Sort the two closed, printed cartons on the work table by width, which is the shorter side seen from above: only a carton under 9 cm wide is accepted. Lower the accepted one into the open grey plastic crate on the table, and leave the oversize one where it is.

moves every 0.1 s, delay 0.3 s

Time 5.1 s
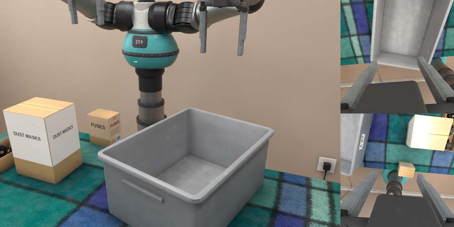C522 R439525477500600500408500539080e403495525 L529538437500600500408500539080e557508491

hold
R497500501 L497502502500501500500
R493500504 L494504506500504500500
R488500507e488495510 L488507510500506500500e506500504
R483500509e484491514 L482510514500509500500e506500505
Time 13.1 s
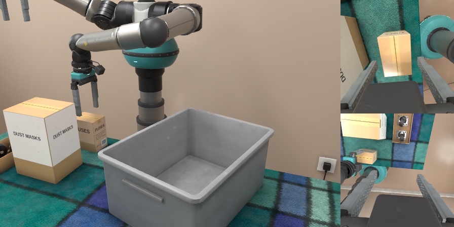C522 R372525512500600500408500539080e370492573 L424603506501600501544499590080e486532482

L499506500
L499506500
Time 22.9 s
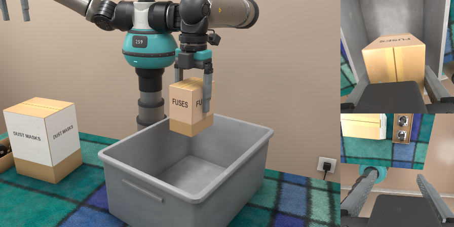C522 R372525511500600500408500539080e370492573 L512573432500600501422499563070e552519485

L501529500
L500529500
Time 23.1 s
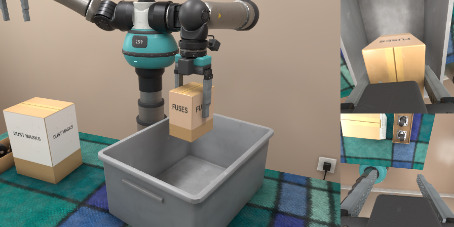C522 R372525511500600500408500539080e370492573 L512578432500600501422499563070e553521485

L500530500
L499530500
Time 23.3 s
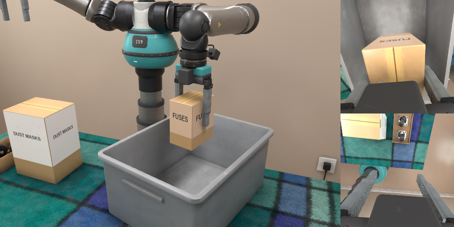C522 R372525511500600500408500539080e370492573 L512584432500600501422499563070e553524485

L500530500e497509498
L501530499e497508499
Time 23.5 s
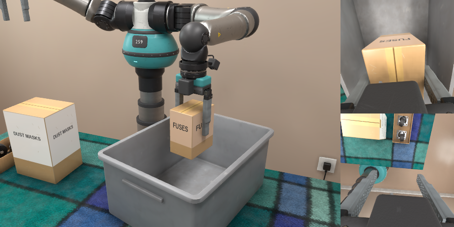C522 R372525511500600500408500539080e370492573 L512591432500600501422499563070e553526485

L500530500e495509497
L499529500
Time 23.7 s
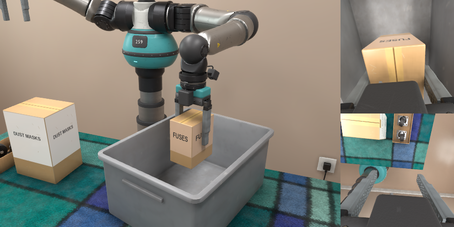C522 R372525511500600500408500539080e370492573 L512598432500600501422499563070e552529485

L499525500
L500519500
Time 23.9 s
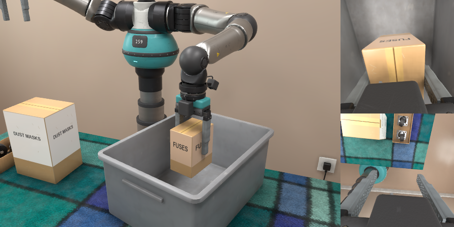C522 R372525511500600500408500539080e370492573 L512604431500600501422499563070e551531484

L500515500
L501511500
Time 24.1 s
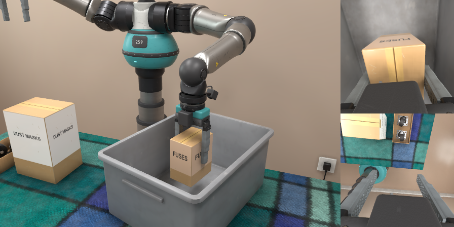C522 R372525511500600500408500540080e370493573 L512611431500600501422499563070e550533484

R500500500 L501505499
hold
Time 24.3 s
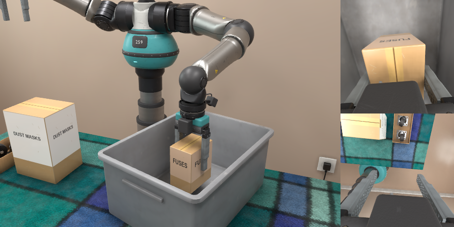C522 R372525511500600500408500539080e370493573 L512615432500600501422499563070e549535484

hold
hold
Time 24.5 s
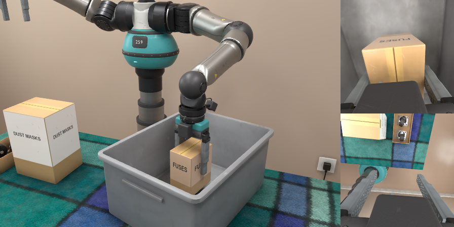C522 R372525511500600500408500539080e370493573 L512617431500600501422499563070e549535484

L500501501
L500502501
L500503501
L500503500
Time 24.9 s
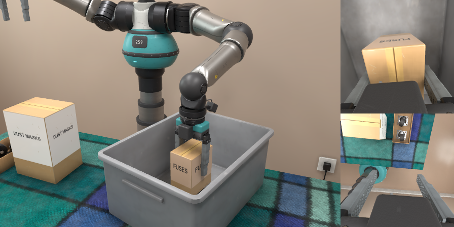C522 R372525511500600500408500539080e370493573 L512617431500600501422499563070e549535484

L500503500
L500503500
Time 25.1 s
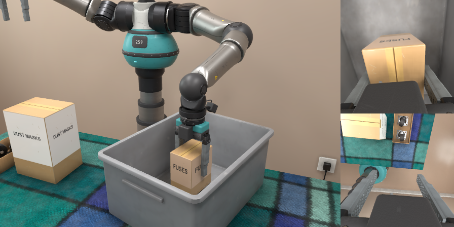C522 R372525511500600500408500539080e370493573 L512618432500600501422499563070e549536484

L500503500
L500503500
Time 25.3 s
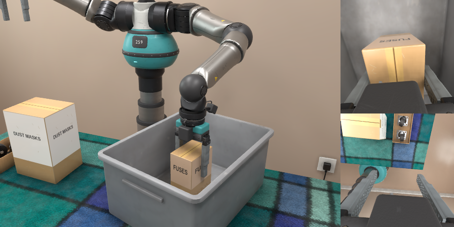C522 R372525511500600500408500539080e370493573 L512619432500600501422499563070e549536484

L500503500
L500503500
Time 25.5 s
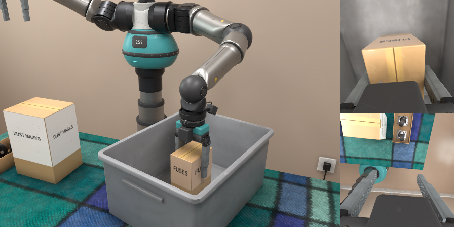C522 R372525511500600500408500539080e370493573 L512619432500600501422499563070e548536483

L500503500
L500503500
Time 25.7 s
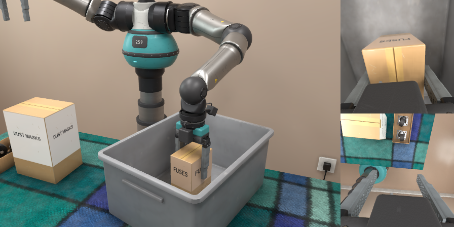C522 R372525511500600500408500539080e370493573 L512620432500600501422499563070e548537483

L500503500
L500503500
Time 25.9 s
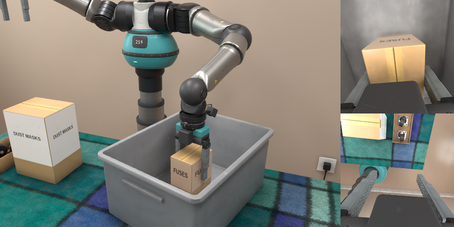C522 R372525511500600500408500539080e370493573 L512621432500600501422499563070e548537483

L500502500
L499502500
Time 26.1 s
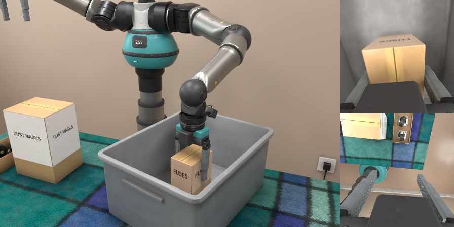C522 R372525511500600500408500539080e370493573 L512622432500600501422499563070e548538483

L499503500
L500504500
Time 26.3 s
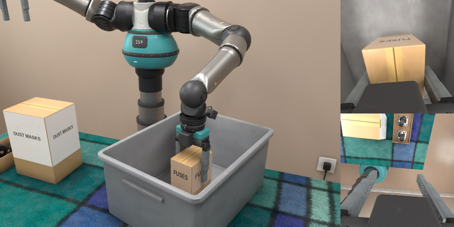C522 R372525511500600500408500539080e370493573 L512623432500600501422499563070e548538483

L501503500
L500499500
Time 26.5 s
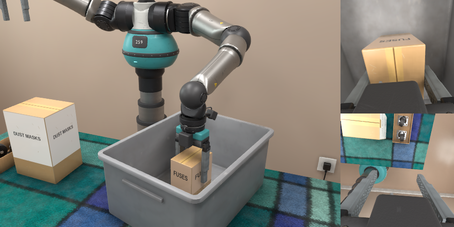C522 R372525511500600500408500539080e370493573 L512623432500600501422499563070e547538483

hold
hold
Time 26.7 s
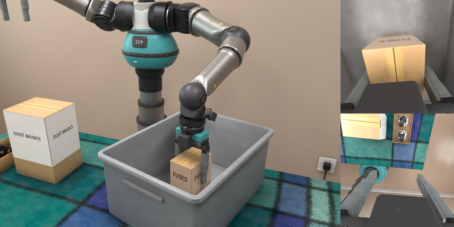C522 R372525511500600500408500539080e370493573 L512624431500600501422500563070e547539483

hold
hold
L500500500
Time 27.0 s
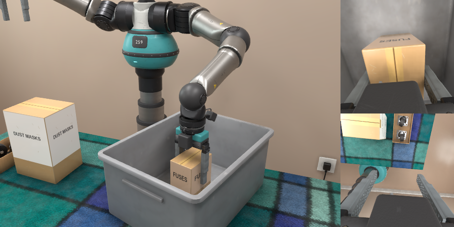C522 R372525511500600500408500539080e370493573 L512624431500600501422499563070e547539483

L500500500500500500514
hold
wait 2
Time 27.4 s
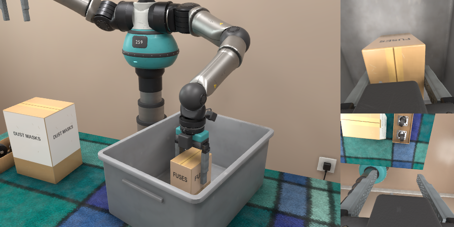C522 R372525511500600500408500539080e370493573 L512624431500600501422499563070e547539483

hold
hold
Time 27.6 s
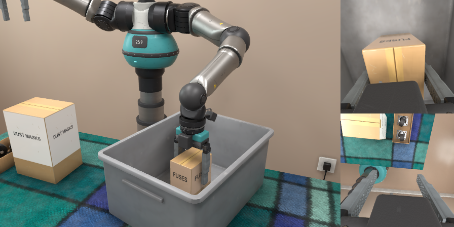C522 R372525511500600500408500539080e370493573 L512624431500600501422499563080e547539483

L501496501
L501490501
L500483500
L499479499
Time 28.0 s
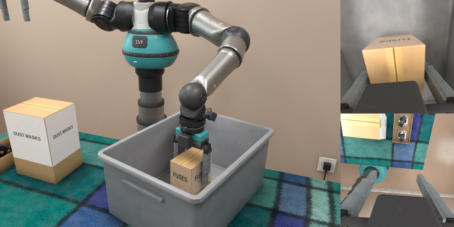C522 R372525511500600500408500539080e370493573 L512624432500600501422499563080e547538483

L499473499
L500468500
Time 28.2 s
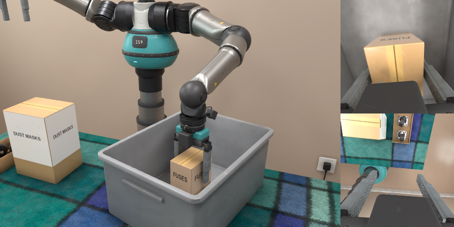C522 R373525511500600500408500539080e370493573 L512621432500600501422499563080e549537484

L500466499
L500466499
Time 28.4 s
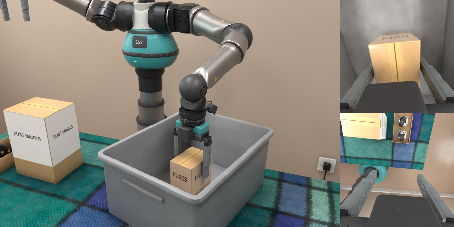C522 R372525511500600500408500539080e370493573 L512616431500600501422499563080e550535484

L500466500
L500467500
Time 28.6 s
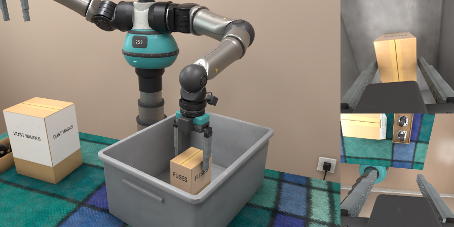C522 R373525511500600500408500539080e370493573 L512608431500600501422500563080e551532484

Re500500500 L499467500e502485501
L499467501
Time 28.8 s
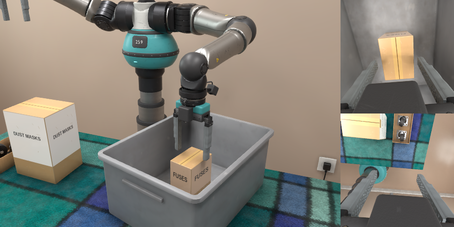C522 R372525511500600500408500539080e370493573 L512601431500600501422500563080e552529485

L500467501
L500468501
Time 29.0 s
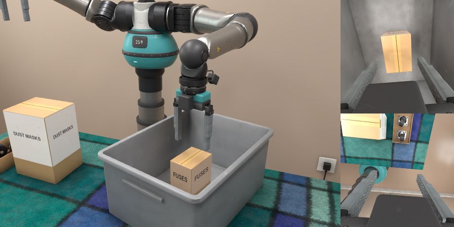C522 R373525511500600500408500539080e370493573 L512594431500600501422499563080e552526485

L500467501
L500468501
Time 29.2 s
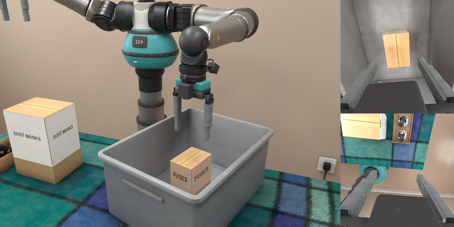C522 R372525511500600500408500539080e370493573 L512586431500600501422499563080e553524485

L499471500
L500476500
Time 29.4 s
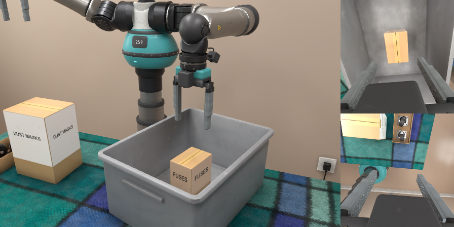C522 R373525511500600500408500539080e370493573 L512579432500600501422499563080e553521485

L500482500
L500488500
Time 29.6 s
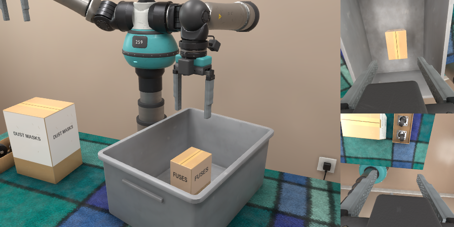C522 R372525511500600500408500539080e370493573 L512572432500600501422499563080e552519485

L500494500
hold
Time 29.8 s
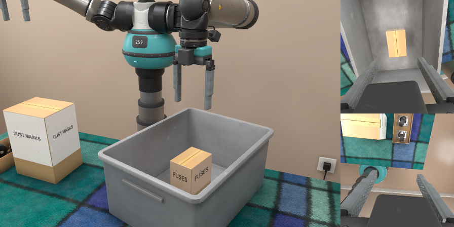C522 R372525511500600500408500539080e370493573 L512567432500600501422499563080e552518485

hold
hold
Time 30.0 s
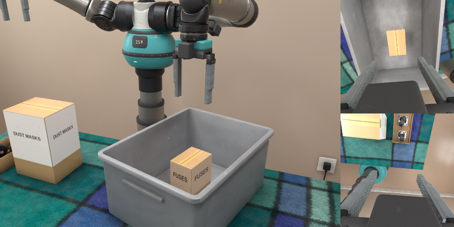C522 R372525511500600500408500539080e370493573 L512565432500600501422499563080e551517485

hold
hold
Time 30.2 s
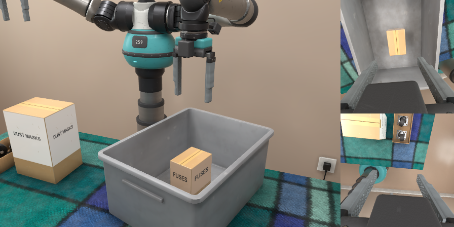C522 R372525511500600500408500539080e370493573 L512565432500600501422499563080e551517485

hold
hold
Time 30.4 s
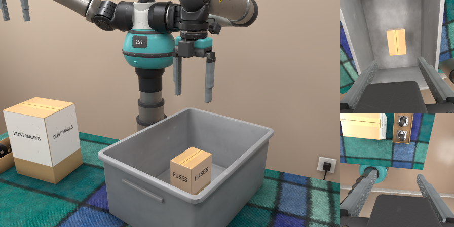C522 R372525511500600500408500539080e370493573 L512565432500600501422499563080e551517485

hold
hold
